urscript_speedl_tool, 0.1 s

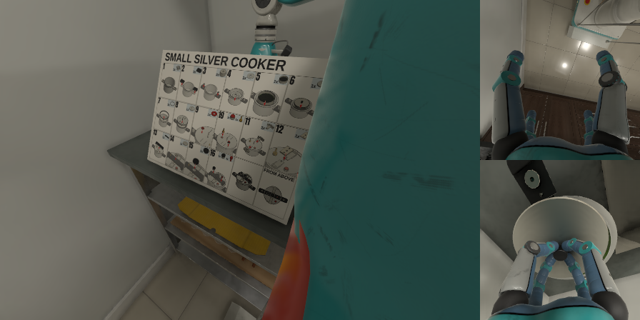R 71 141 568, 0 100 -1, -99 0 16, 16, tips 0 -12 123, 13 0 123, 0 17 123, -16 0 123. L -342 135 -232, 0 100 0, 87 0 50, 126, tips 0 73 123, 73 0 123, 0 -73 123, -73 0 123. Base. Head -60 38. Camera 296, 0 62 79, 100 0 0

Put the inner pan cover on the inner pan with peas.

speedl(in_tool([-0.009, 0.023, 0.009, 0.00, -0.04, 0.00]), a=5) # right
rq_move(253) # right
set_thumb([0.000, 0.000, 0.000]) # right
set_index([0.000, 0.000, 0.000]) # right
set_middle([0.000, 0.000, 0.000]) # right
set_ring([0.000, 0.000, 0.000]) # right
speedl(in_tool([0.000, 0.000, 0.000, 0.00, 0.00, 0.00]), a=5) # left
rq_move(0) # left
set_thumb([0.000, 0.000, 0.000]) # left
set_index([0.000, 0.000, 0.000]) # left
set_middle([0.000, 0.000, 0.000]) # left
set_ring([0.000, 0.000, 0.000]) # left
set_base([0.000, 0.000, 0.00])
set_head([0.00, 0.00])
